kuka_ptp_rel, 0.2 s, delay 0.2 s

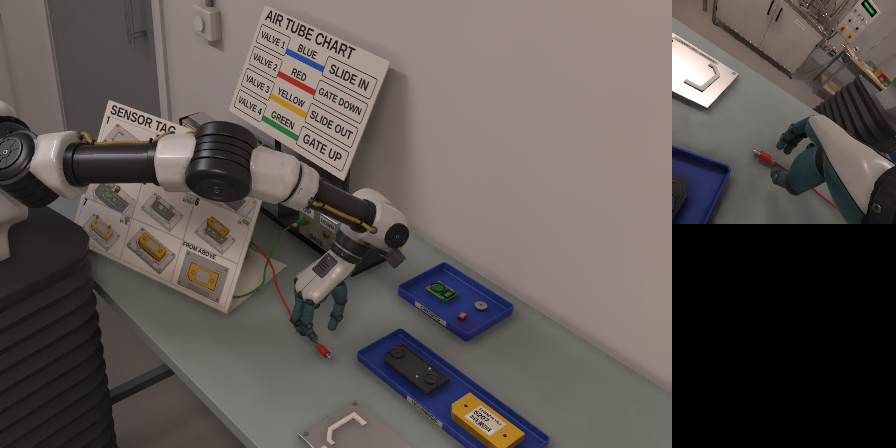R joints -50 118 60 -49 92 -11, 305 -569 906, -1 -2 -100, -95 32 0, 27, tips 15 25 124, 23 68 125, 7 68 125, -10 40 66, -21 39 59. Torso joints 305. Base. Camera -580 -1278 1858, 66 51 -54, 63 -78 4

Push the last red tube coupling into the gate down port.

PTP_REL {A1 -1.64, A2 0.17, A3 -0.36, A4 0.80, A5 -1.48, A6 -0.41}
GRIP(27.6)
